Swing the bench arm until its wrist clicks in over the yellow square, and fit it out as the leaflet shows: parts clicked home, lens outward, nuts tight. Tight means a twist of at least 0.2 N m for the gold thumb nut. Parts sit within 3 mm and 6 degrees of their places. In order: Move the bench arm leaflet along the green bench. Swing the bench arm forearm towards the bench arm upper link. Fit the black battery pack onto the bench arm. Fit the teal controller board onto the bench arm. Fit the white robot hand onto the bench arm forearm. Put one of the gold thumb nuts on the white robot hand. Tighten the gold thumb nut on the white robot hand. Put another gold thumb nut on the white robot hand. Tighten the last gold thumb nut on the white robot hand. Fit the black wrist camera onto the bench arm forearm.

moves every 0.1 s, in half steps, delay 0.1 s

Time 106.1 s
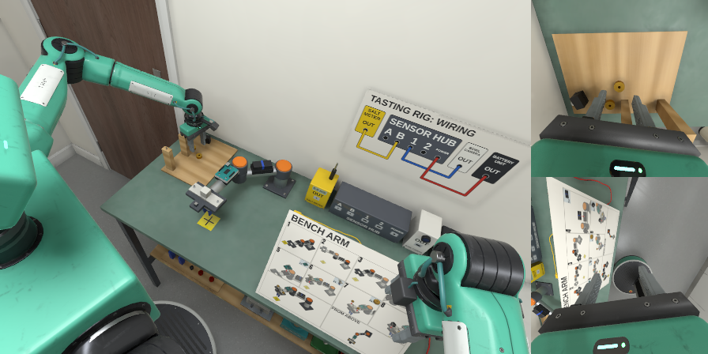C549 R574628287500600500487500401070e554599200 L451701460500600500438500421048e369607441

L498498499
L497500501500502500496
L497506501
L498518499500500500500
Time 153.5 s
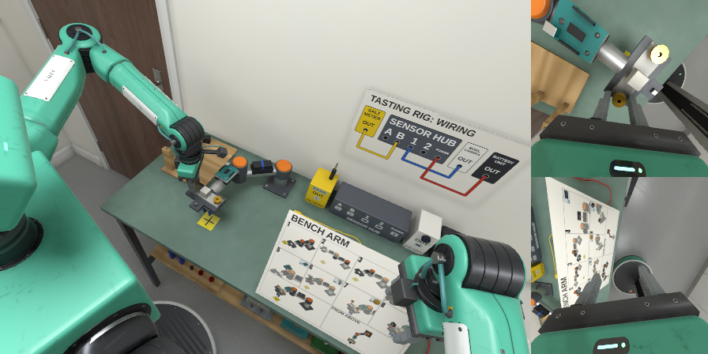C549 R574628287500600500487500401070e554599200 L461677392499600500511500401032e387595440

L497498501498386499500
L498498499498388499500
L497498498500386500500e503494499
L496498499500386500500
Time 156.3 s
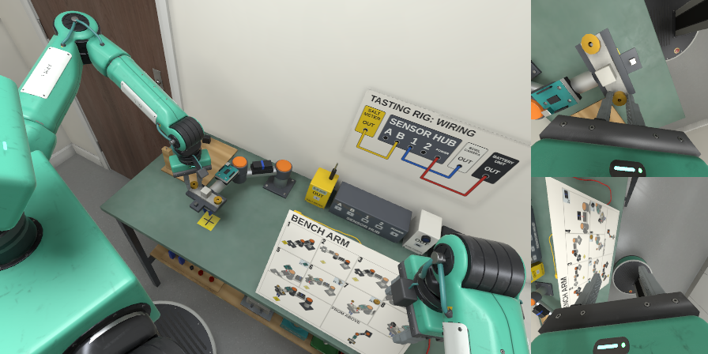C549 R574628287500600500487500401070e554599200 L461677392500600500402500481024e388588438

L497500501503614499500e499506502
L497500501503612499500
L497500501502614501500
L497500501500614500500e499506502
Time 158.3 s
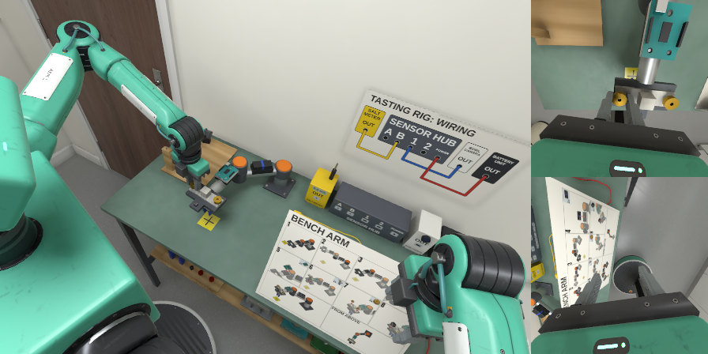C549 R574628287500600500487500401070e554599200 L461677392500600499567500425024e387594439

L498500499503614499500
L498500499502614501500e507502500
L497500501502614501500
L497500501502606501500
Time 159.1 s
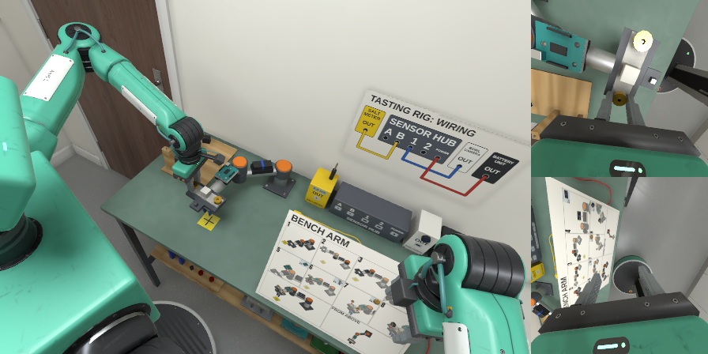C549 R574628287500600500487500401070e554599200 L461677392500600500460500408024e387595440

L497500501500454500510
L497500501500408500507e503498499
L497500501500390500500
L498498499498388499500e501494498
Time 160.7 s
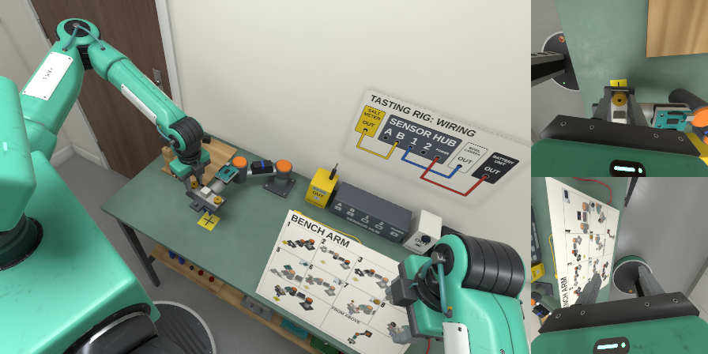C549 R574628287500600500487500401070e554599200 L461677392500600500549500587031e387592439

L497498501500388500500
L497500501500388500500e506496499
L498500499500386500500
L497498498500388500500
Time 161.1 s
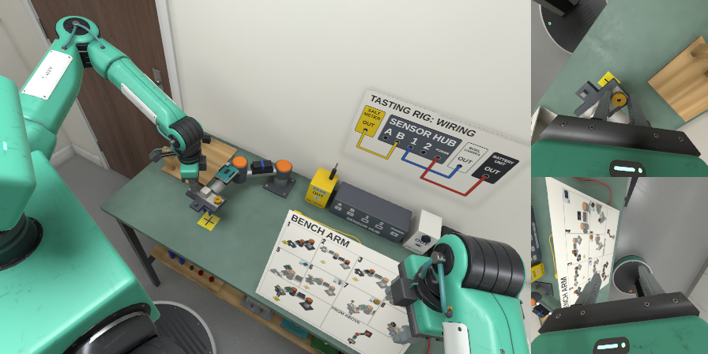C549 R574628287500600500487500401070e554599200 L461677392500600500468500595031e388591439

L496498499500388500500e501494498
L497498501499388497500
L497498501498388499500e505494496
L496498499500386500500
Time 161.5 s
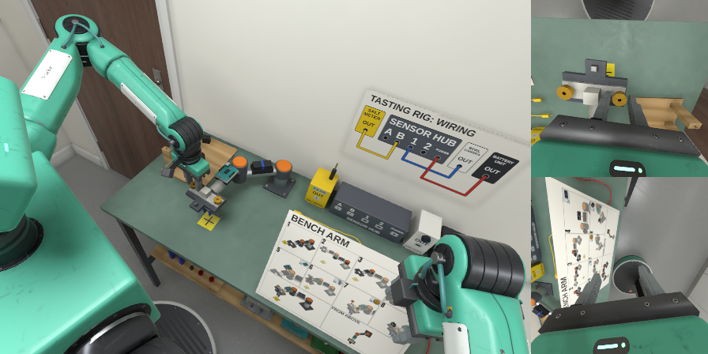C549 R574628287500600500487500401070e554599200 L461677392500600500409500540031e388590438

L497500501500388500500e507492497
L498500499498388499500
L498498499498386499500
L496498499500402500468e503494499
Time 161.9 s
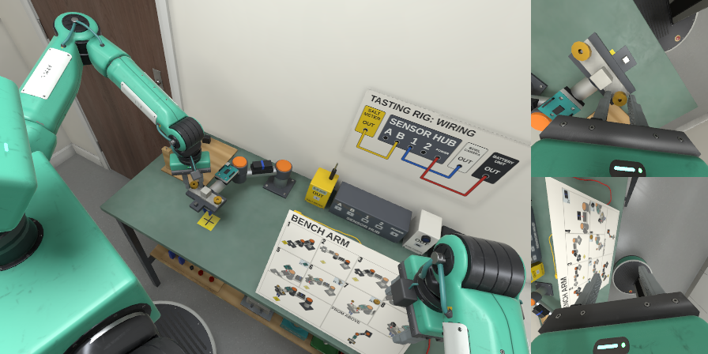C549 R574628287500600500487500401070e554599200 L461677392500600500409500459031e388589438

L496500499500482500500
L497500501500564500500e502502501
L497500501502604501500
L497500501502612501500
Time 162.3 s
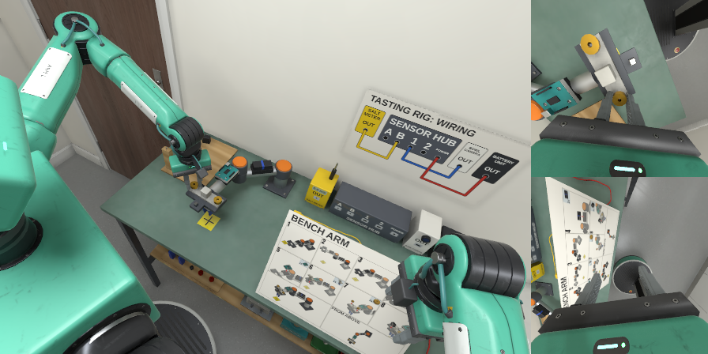C549 R574628287500600500487500401070e554599200 L461677392500600500402500482025e388588438

L497500501500614500500e499508502
L497500501500614500500
L497500501500614500500
L497500501501614498500e500506500
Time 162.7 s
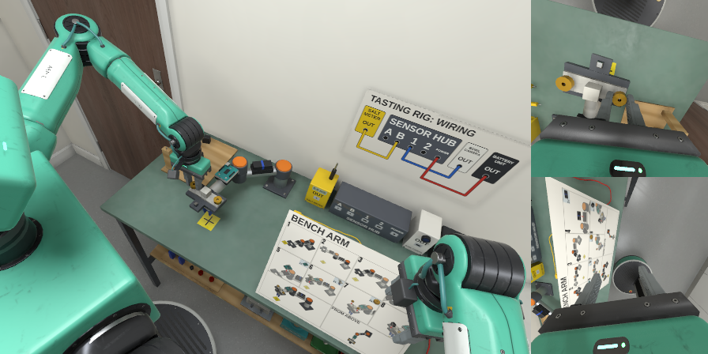C549 R574628287500600500487500401070e554599200 L461677392500600500421500561025e388590438

L497500501501612498500
L497500501502612501500
L497500501502612501500e501508503
L497500501500614500500
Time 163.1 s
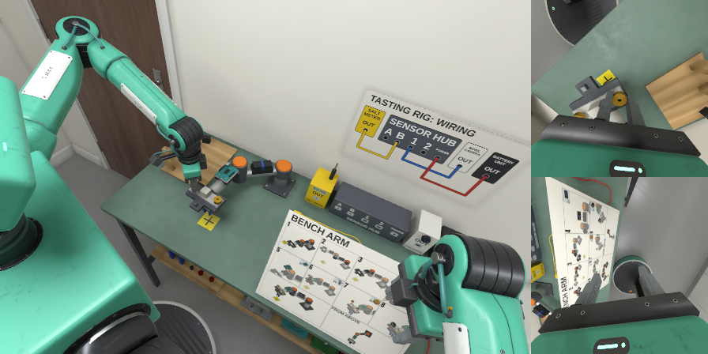C549 R574628287500600500487500401070e554599200 L461677392500600500492500600025e387591439

L497500501501612498500e500502500
L497500501501612498500
L497500501503614499500
L497500501503614499500e502506501
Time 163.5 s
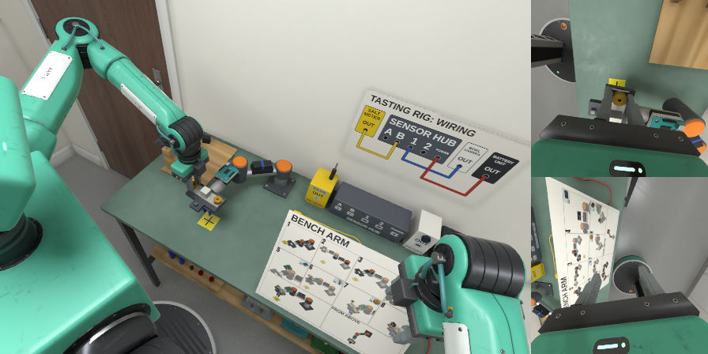C549 R574628287500600500487500401070e554599200 L461677392500600500568500573025e387593439

L498500499502614501500
L498500499500614500500
L497500501500614500500e499504502
L497500501500612500500
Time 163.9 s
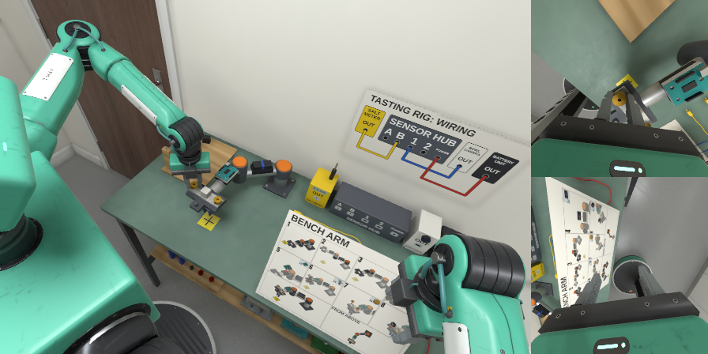C549 R574628287500600500487500401070e554599200 L461677392500600499600500498025e387594439

L497500501503612499500
L497500501503612499500e502504501
L497500501500614500500
L497500501502614501500e502500501
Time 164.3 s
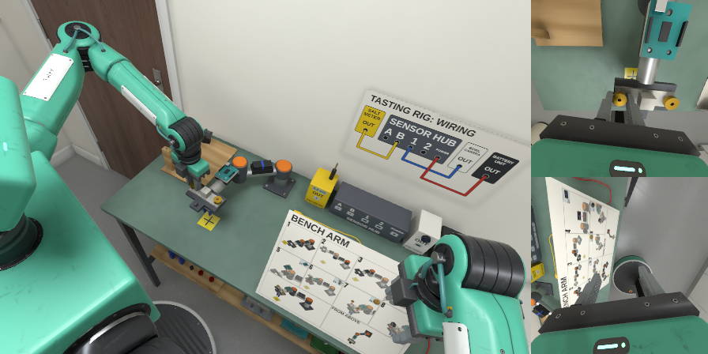C549 R574628287500600500487500401070e554599200 L461677392500600500566500425025e387595439

L497500501502612501500
L497500501502612501500
L497500501502614501500e501506503
L497500501503606499500
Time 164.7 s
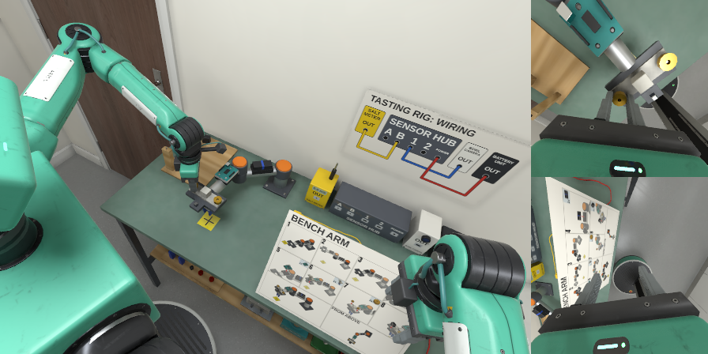C549 R574628287500600500487500401070e554599200 L461677392499600500489500401025e386596440

L497500501501566498500
L497500501500526500500
Le503496499
hold
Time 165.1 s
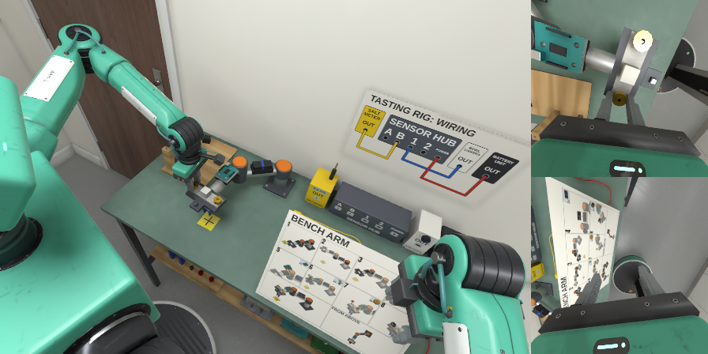C549 R574628287500600500487500401070e554599200 L461677392500600500460500409025e386596440

hold
L497500501500452500510
L497500501500406500507e503496499
L498498499500388500500
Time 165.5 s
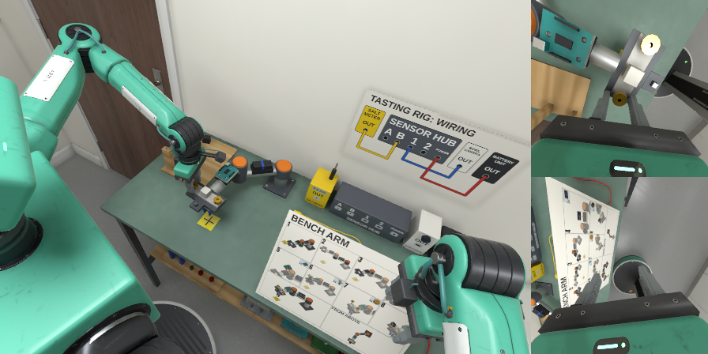C549 R574628287500600500487500401070e554599200 L461677392499600500492500400032e387595440

L498498499498388499500e504496498
L497498498498386499500
L496498499498386499500e501496498
L497498501500386500500
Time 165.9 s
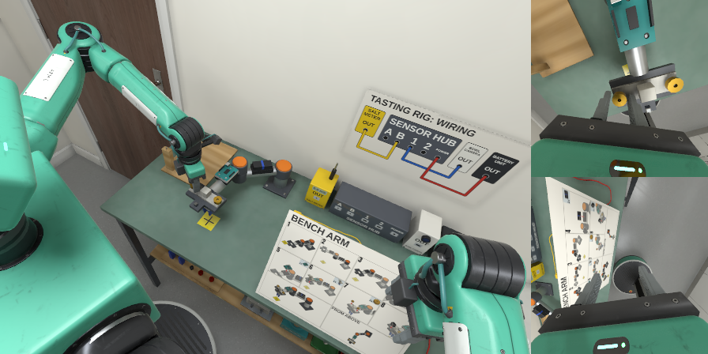C549 R574628287500600500487500401070e554599200 L461677392500600500569500427032e387594439

L497500501500388500500
L498500499498388499500e501496498
L498498499498386499500
L497498501500386500500
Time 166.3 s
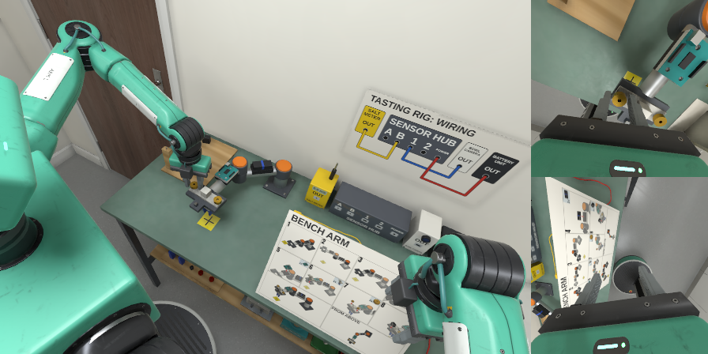C549 R574628287500600500487500401070e554599200 L461677392500600499600500501032e387593439

L496498499500386500500e500494500
L497498501501388498500
L498498499499388497500
L497500498498386499500e504496498
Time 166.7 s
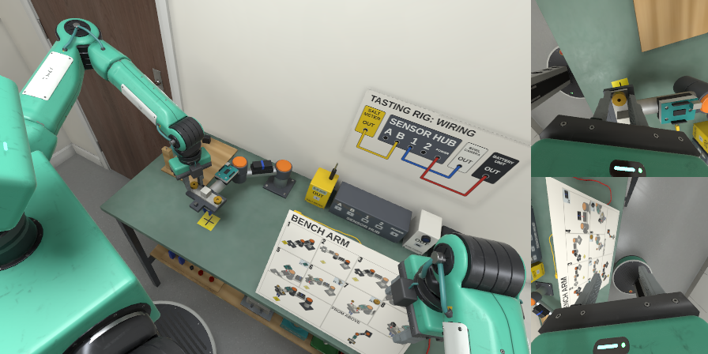C549 R574628287500600500487500401070e554599200 L461677392500600500566500575032e387593439

L496500499498388499500
L497498501500388500500
L497498501500386500500e503494499
L497500501498386499500
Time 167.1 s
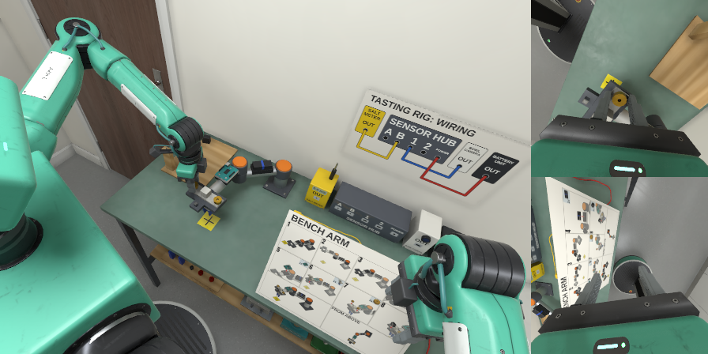C549 R574628287500600500487500401070e554599200 L461677392500600500488500599032e387591439

L498500499498388499500e504492498
L497498501500388500500
L497498501500386500500
L496500499500386500500e504494498
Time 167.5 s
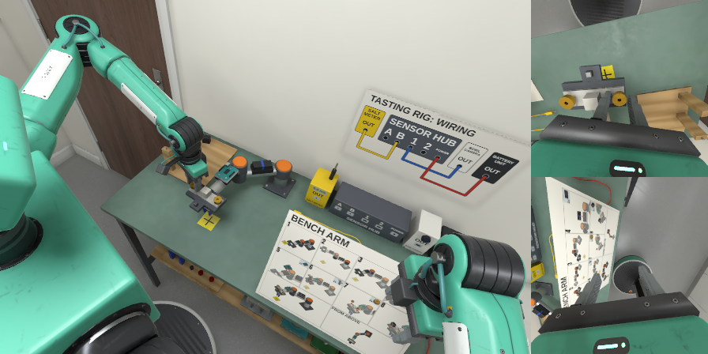C549 R574628287500600500487500401070e554599200 L461677392500600500419500558032e388590438

L496500499500388500500
L498498499498388499500
L498498499498388499500e504494498
L497498501500386500500
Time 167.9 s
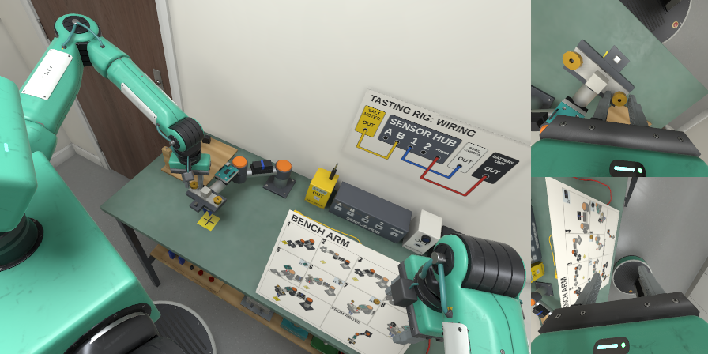C549 R574628287500600500487500401070e554599200 L461677392500600500402500479032e388589438

L497498501500402500468
L496500499500478500500e503498499
L497500501500564500500
L497500501500606500500
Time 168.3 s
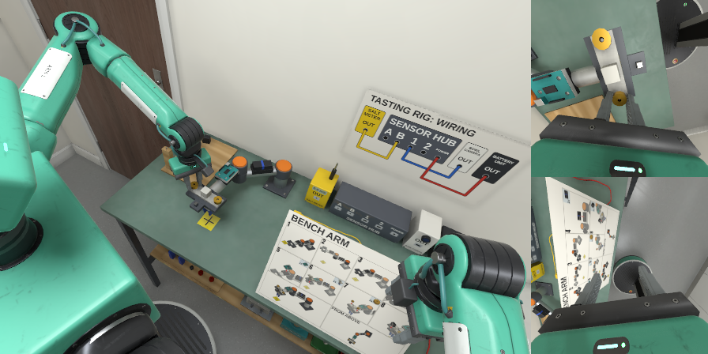C549 R574628287500600500487500401070e554599200 L461677392500600500408500462025e388588438

L497500501500612500500e498510503
L497500501500612500500
L497500501503614499500e502504501
L497500501503612499500
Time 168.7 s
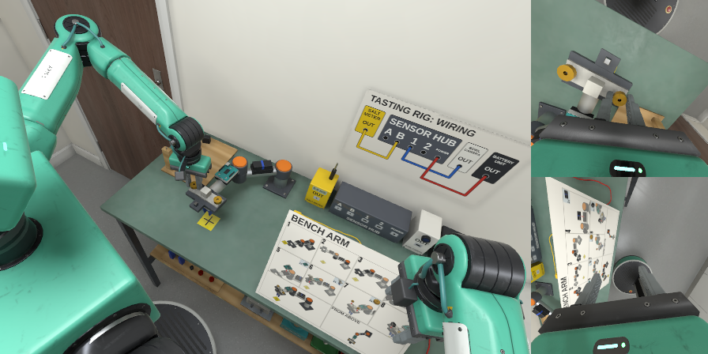C549 R574628287500600500487500401070e554599200 L461677392500600500410500543025e388590438

L497500501502612501500e502504501
L497500501500612500500
L497500501500612500500e503506499
L497500501502614501500
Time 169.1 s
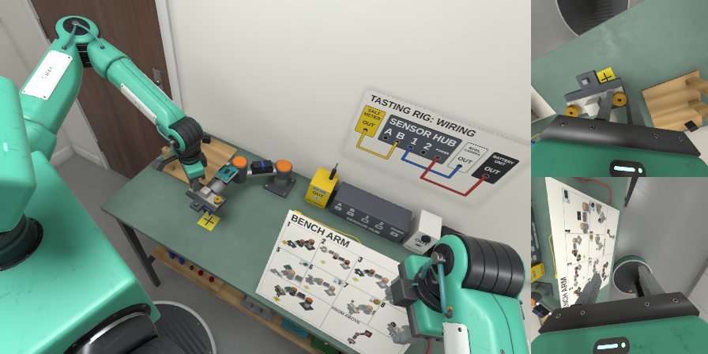C549 R574628287500600500487500401070e554599200 L461677392500600500470500596024e387591439

L497500501503614499500
L497500501501614498500e500506500
L497500501500612500500
L498500499502612501500
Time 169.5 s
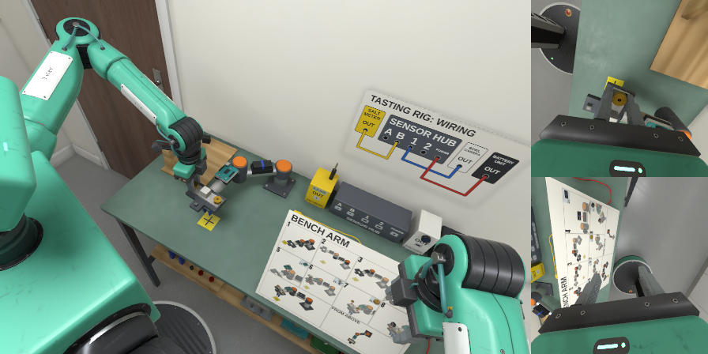C549 R574628287500600500487500401070e554599200 L461677392500600500551500586024e387592439

L497500501502614501500e501504503
L497500501500614500500
L497500501500612500500e499504502
L498500499500614500500
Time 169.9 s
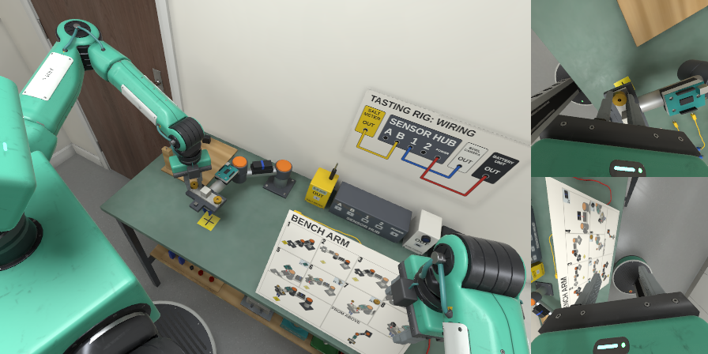C549 R574628287500600500487500401070e554599200 L461677392500600500598500520024e387593439

L498500499501614498500
L497500501501612498500e500502500
L497500501500614500500
L497500501502612501500
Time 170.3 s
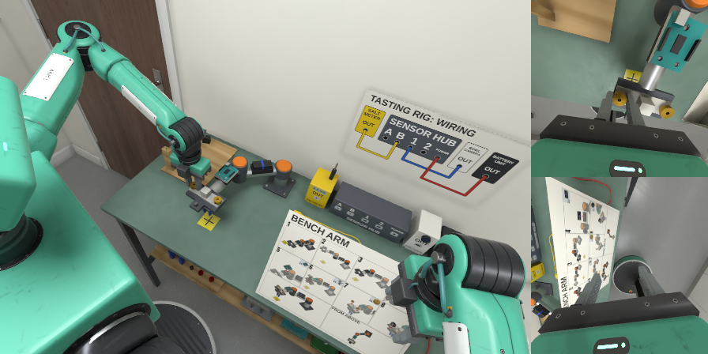C549 R574628287500600500487500401070e554599200 L461677392500600499580500440024e387594439

L497500501503612499500e502504501
L497500501503612499500
L497498501502612501500
L497498501502612501500e502502501
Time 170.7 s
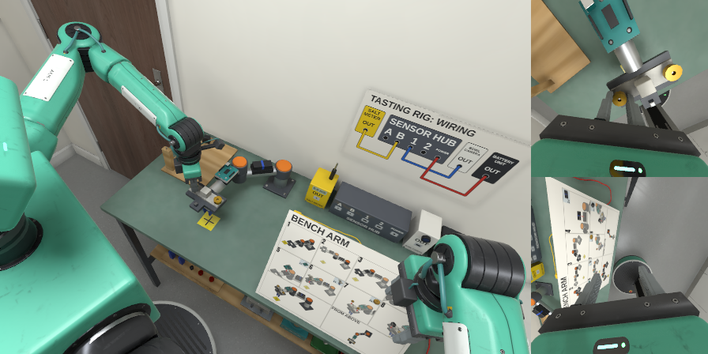C549 R574628287500600500487500401070e554599200 L461678392500600500511500401024e387595440

L497498501500606500500
L497498501500568500500
hold
hold
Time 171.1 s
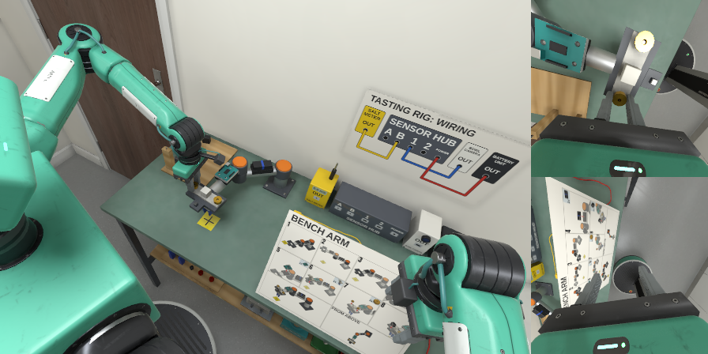C549 R574628287500600500487500401070e554599200 L461678392499600500461500408024e387596440

hold
L497498501500452500510e504494498
L498498499500404500507
L498500499500382500500
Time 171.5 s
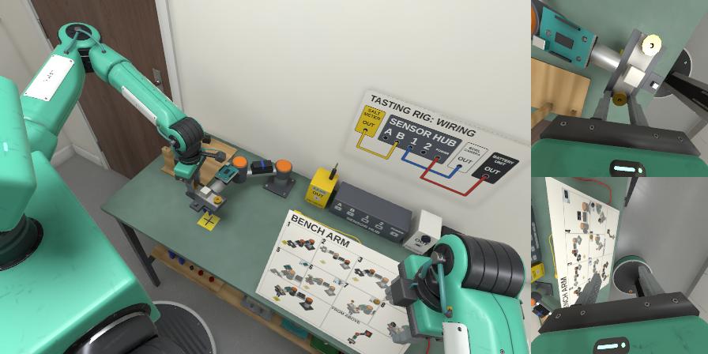C549 R574628287500600500487500401070e554599200 L461677392499600500494500400034e387595440

L497500501498382499500e504498498
L497500501498384499500
L496498499498382499500e498494499
L496498499500382500500
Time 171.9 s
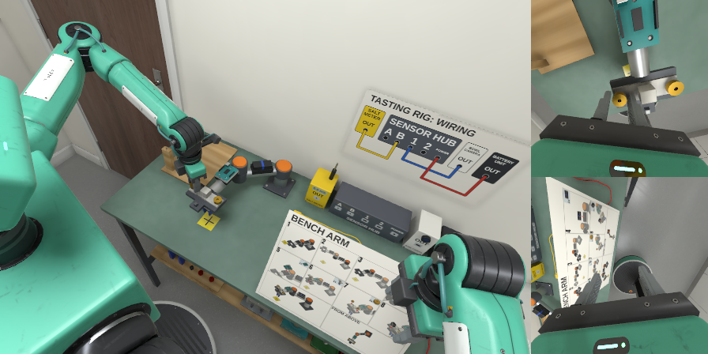C549 R574628287500600500487500401070e554599200 L461678392500600499572500431031e387594439

L498498499500382500500
L498498499500382500500e506496499
L497500501498382499500
L497498501499382497500e502494497
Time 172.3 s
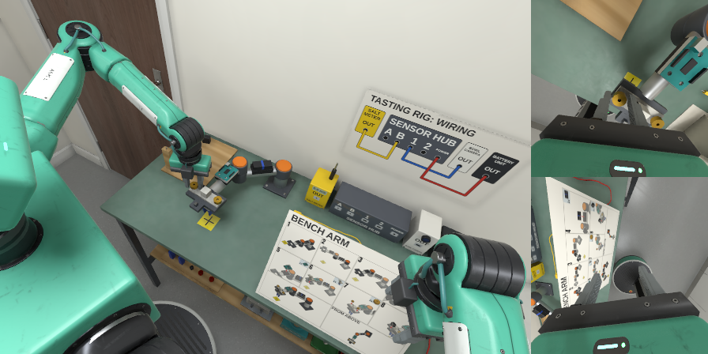C549 R574628287500600500487500401070e554599200 L461677392500600500599501510031e387594439

L496500499500382500500
L498498499500382500500e506496499
L498500499498380499500
L497498501499382497500e502492497
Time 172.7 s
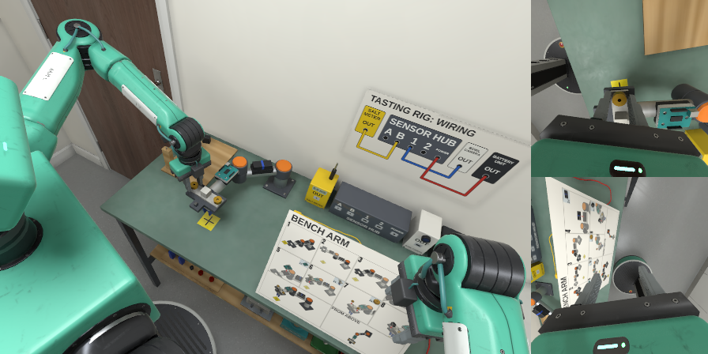C549 R574628287500600500487500401070e554599200 L461678392500600500555500583031e387593439

L496498499500384500500
L496498499500384500500
L498500499498382499500e504496498
L497500501499382497500
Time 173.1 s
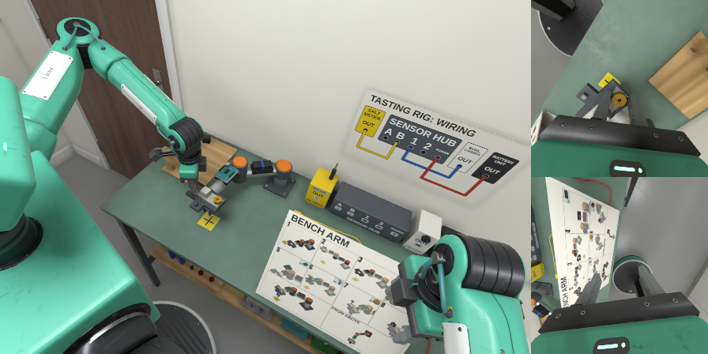C549 R574628287500600500487500401070e554599200 L461678392500600500472500596031e387591439

L497498501500382500500
L496498499500382500500e507492497
L497498501500384500500
L497498501498382499500
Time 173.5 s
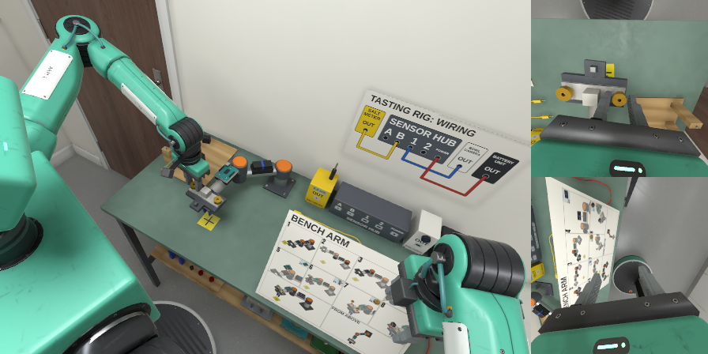C549 R574628287500600500487500401070e554599200 L461677392500600501409500541031e388590438

L498500499498396499468e503496499
L496500499500476500500
L498498499500560500500
L497498501500600500500e500504500
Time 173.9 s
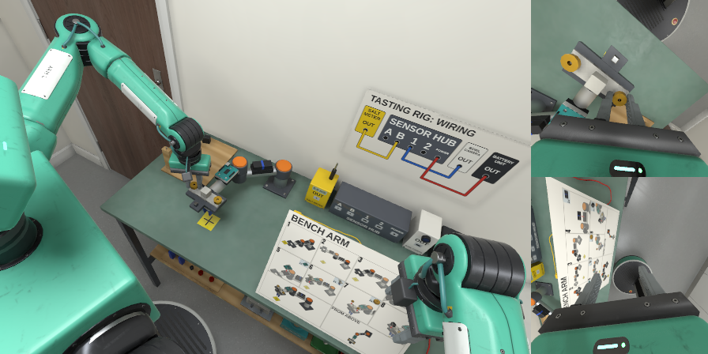C549 R574628287500600500487500401070e554599200 L461678392500600500401500512025e388589438

L497498501502610501500
L497498501503608499500
L497498501501608498500e500506500
L496498499500610500500
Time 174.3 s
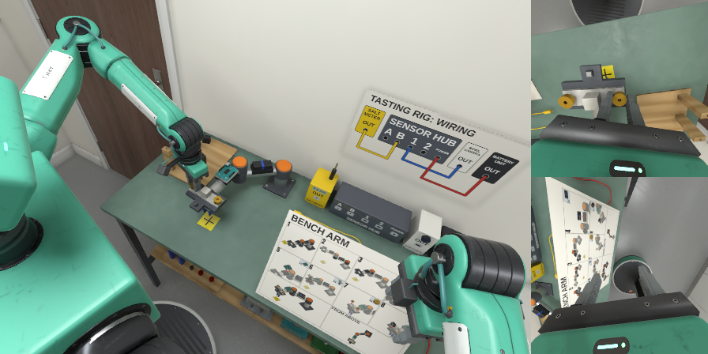C549 R574628287500600500487500401070e554599200 L461678392500600500438500579024e388591439

L496498499502610501500
L496498499502610501500e502506501
L496498499500610500500
L497498501500608500500e503502499
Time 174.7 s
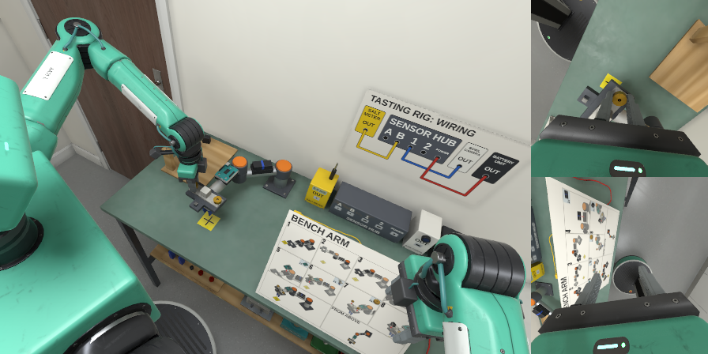C549 R574628287500600500487500401070e554599200 L461678392500600500515500599024e387592439

L497498501501608498500
L498498499501608498500
L497498501502608501500e501506503
L497498501502610501500
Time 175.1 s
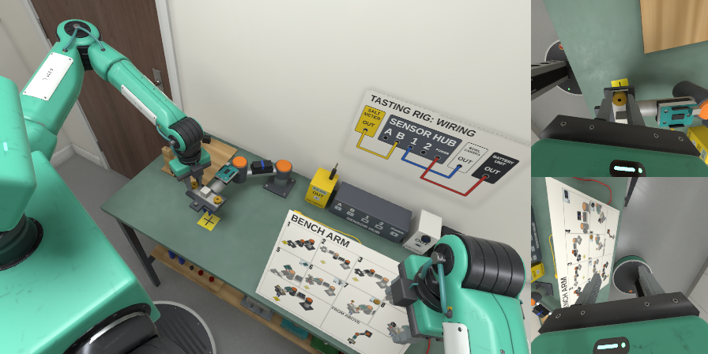C549 R574628287500600500487500401070e554599200 L461678392500600499587500550024e387593439

L497498501503606499500e503500499
L497498501500580500500
L498498499500554500500
L498498499500542500500
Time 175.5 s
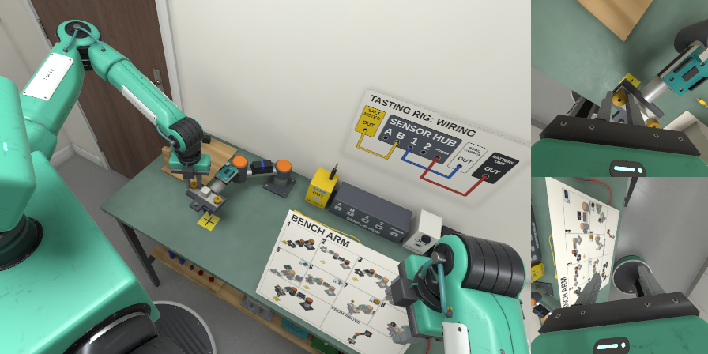C549 R574628287500600500487500401070e554599200 L461678392500600499600500491024e387594439

L497498501500538500500
L497498501501538498500
L497498501501538498500e501494498
L497498501500540500500
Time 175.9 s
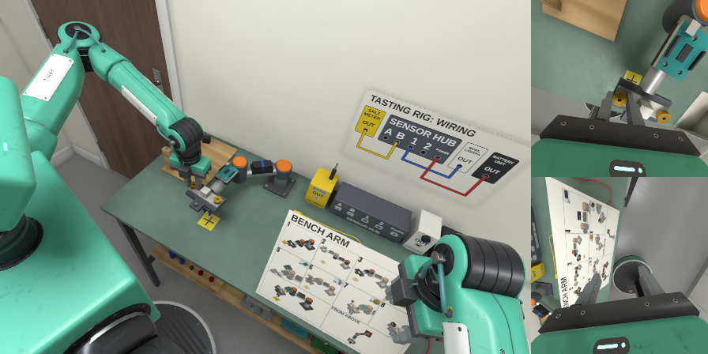C549 R574628287500600500487500401070e554599200 L461678392500600500593500464024e387594439

L498498499500538500500
L498498499500528500500
L498498499500520500500
L497498501501516498500
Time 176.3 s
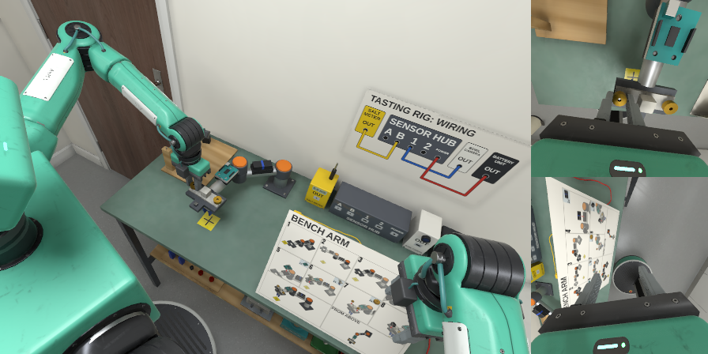C549 R574628287500600500487500401070e554599200 L461678392499600499584500445025e387594439

L497498501501514498500
L498498499500514500500
L498498499500514500500
L498498499500514500500
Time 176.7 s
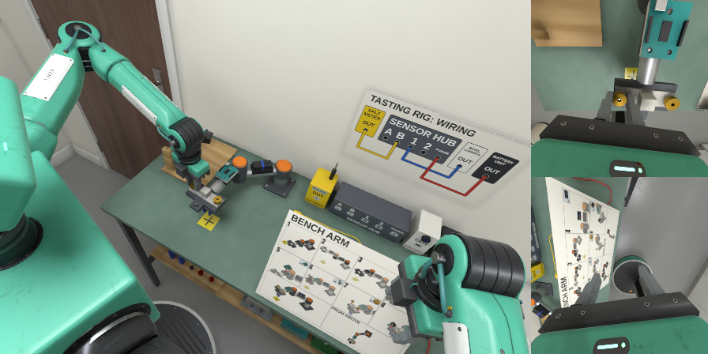C549 R574628287500600500487500401070e554599200 L461678392500600500579500438025e387594439

L497498501500514500500
L497498501500514500500
L497498501500514500500
L497498498500514500500
